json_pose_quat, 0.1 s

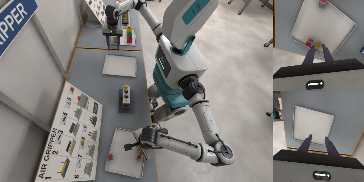R 419 -266 1030, 0 0 -100, 99 -17 0, 58. L 368 432 905, 0 0 -100, 27 -96 0, 34. Base. Camera 499 542 1676, -21 -52 -83, -97 22 10
{"right": {"position": [0.419, -0.266, 1.030], "rotation": [0.001, 0.766, 0.643, -0.001], "gripper": 0.058}, "left": {"position": [0.368, 0.432, 0.905], "rotation": [0.002, 0.991, 0.137, -0.001], "gripper": 0.034}, "base": [0.000, 0.000, 0.000]}

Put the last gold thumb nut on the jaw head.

{"right": {"position": [0.419, -0.266, 1.029]}, "left": {"position": [0.368, 0.432, 0.889], "rotation": [0.002, 0.991, 0.136, 0.002]}}
